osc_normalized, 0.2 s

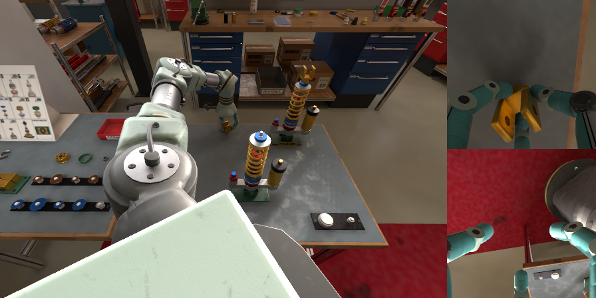R 335 -372 1131, 0 0 -100, -34 94 0, 73, tips 0 -44 146, 39 22 146, -38 22 146. L 402 663 772, 0 0 -100, 7 100 0, 26, tips 0 19 146, 18 -10 147, -20 -11 147. Base. Head 61 48. Camera 63 71 1371, 32 59 -74, 88 -48 0

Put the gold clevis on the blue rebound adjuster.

[0.000, 0.000, 0.000, 0.000, 0.000, 0.000, -0.03, 0.000, 0.000, 0.000, 0.000, 0.000, 0.000, 0.000, 0.000, 0.000, -0.014, -0.137, 0.230, 0.000, 0.001, -0.049, 0.84, 0.000, 0.000, 0.000, -0.003, -0.006, -0.002, 0.000, 0.000, 0.000, 0.000, 0.000, 0.000, 0.000, 0.000]
